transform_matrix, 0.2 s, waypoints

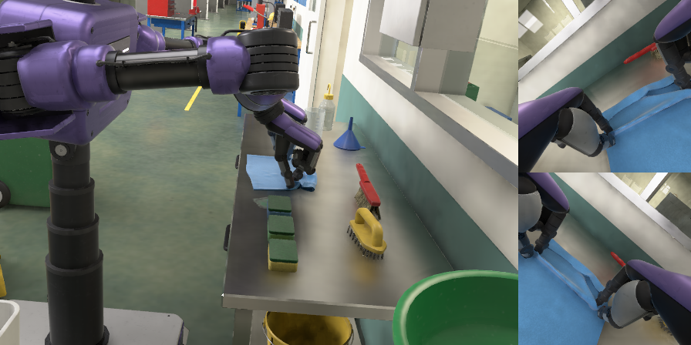R 680 94 887, 3 0 -100, 99 15 3, 0, tips 20 69 217, 41 85 219, 11 79 109, -18 75 98, -39 73 89. L 663 359 889, 3 0 -100, -99 -15 -3, 0, tips 29 -63 218, 34 -90 220, 11 -79 110, -17 -75 98, -39 -73 89. Camera 522 -1350 1462, 3 93 -36, 100 0 9
right matrix: -0.151 0.988 0.031 0.680 0.989 0.151 0.004 0.094 -0.001 0.031 -1.000 0.887; gripper: 0.000; thumb: 0.020 0.069 0.217; index: 0.041 0.085 0.219; middle: 0.011 0.079 0.109; ring: -0.018 0.075 0.098; little: -0.039 0.073 0.089
left matrix: 0.153 -0.988 0.031 0.663 -0.988 -0.153 0.003 0.359 0.002 -0.032 -0.999 0.889; gripper: 0.000; thumb: 0.029 -0.063 0.218; index: 0.034 -0.090 0.220; middle: 0.011 -0.079 0.110; ring: -0.017 -0.075 0.098; little: -0.039 -0.073 0.089

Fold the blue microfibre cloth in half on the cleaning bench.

right matrix: -0.151 0.988 0.033 0.680 0.989 0.151 0.001 0.093 -0.004 0.033 -0.999 0.883; thumb: 0.029 0.091 0.209; index: 0.034 0.063 0.209; little: -0.037 0.072 0.090
left matrix: 0.152 -0.988 0.033 0.663 -0.988 -0.152 0.005 0.359 0.000 -0.034 -0.999 0.885; thumb: 0.029 -0.092 0.208; index: 0.034 -0.064 0.210; ring: -0.017 -0.075 0.097; little: -0.038 -0.074 0.089
